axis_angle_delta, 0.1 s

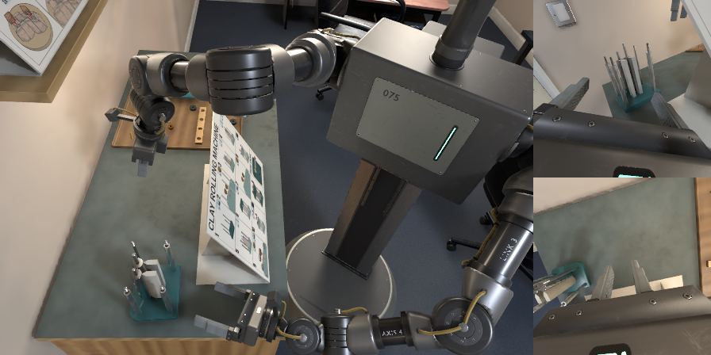R 452 -516 213, 16 -21 -96, -82 -57 -1, 32. L 600 -182 121, 29 -96 0, -83 -25 -50, 110. Base. Camera 808 41 920, -56 -31 -77, -56 83 7

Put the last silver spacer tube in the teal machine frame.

right position: -3.7 -3.4 -0.4; rotation: 0.38 0.61 0.70 0.7; gripper: 3.2
left position: 0.0 0.0 0.0
base: 0.0 0.0 0.0
